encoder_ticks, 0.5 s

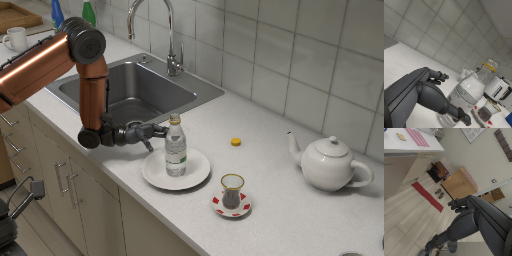R joints -36 47 -6 73 -44 45 54, 589 81 243, 0 0 -100, 100 0 0, 81, tips 13 -10 103, 18 89 104, 3 89 105, -11 90 102. L joints 80 41 -12 125 -43 -97 89, 201 607 93, 99 12 -5, 12 -99 -2, 81, tips 12 11 103, 17 -85 105, 3 -90 105, -11 -90 102. Torso joints 180. Camera 993 2 772, -63 56 -54, 67 74 0
1639,2581,1976,2877,1549,2555,2658,81,13,-10,103,18,89,104,3,89,105,-11,90,102,2958,2512,1909,3472,1559,942,3059,81,12,11,103,17,-85,105,3,-90,105,-11,-90,102,180

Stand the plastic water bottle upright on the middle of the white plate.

1639,2581,1976,2877,1549,2555,2658,81,13,-10,103,18,89,104,3,89,105,-11,90,102,3020,2452,1853,3506,1460,912,3105,81,13,12,103,18,-89,104,3,-90,105,-11,-90,102,180
